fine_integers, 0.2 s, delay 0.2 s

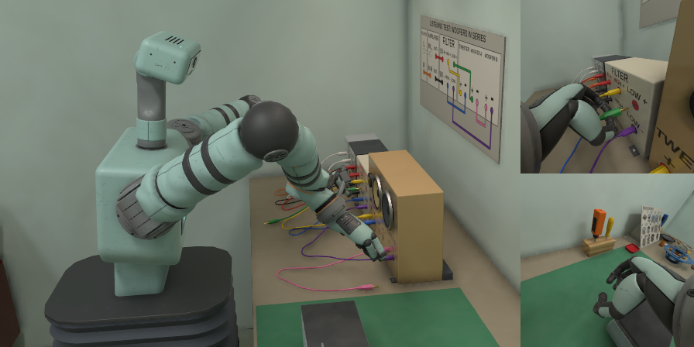R 493 -178 995, 38 25 -89, 45 -89 -6, 12, tips 14 23 90, 14 56 92, 5 37 62. L 543 411 902, 67 13 -73, 0 -99 -17, 2, tips 14 -27 90, 15 -47 92, 6 -37 53. Base. Camera 288 -1239 1562, -1 94 -33, 100 -2 -9
49290,-17805,99508,-28312,-6501,-6624,1161,1417,2250,9005,1440,5647,9177,539,3695,6205,54264,41088,90222,-27809,876,-10699,227,1410,-2744,9018,1538,-4718,9191,558,-3743,5271,0,0,0

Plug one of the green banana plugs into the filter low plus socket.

49297,-17802,99505,-28298,-6494,-6630,1173,1422,2230,9007,1431,5664,9184,540,3699,6218,55330,41422,89963,-27810,874,-10693,0,1476,-3337,8781,1638,-4111,8866,556,-3746,5264,1,-4,1
